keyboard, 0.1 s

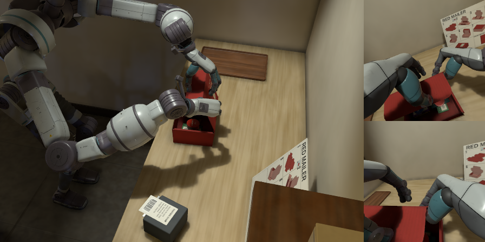R 135 992 1173, 16 69 71, 98 0 -22, 4, tips 19 30 153, 28 50 150, 7 59 154. L 95 944 1231, -8 98 -17, -99 -6 11, 70, tips 22 -12 153, 30 -102 155, 6 -102 155. Base. Camera 1979, 1 67 74, 100 -2 0

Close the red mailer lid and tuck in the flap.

R> x4 L> d1 f4 w5 x2
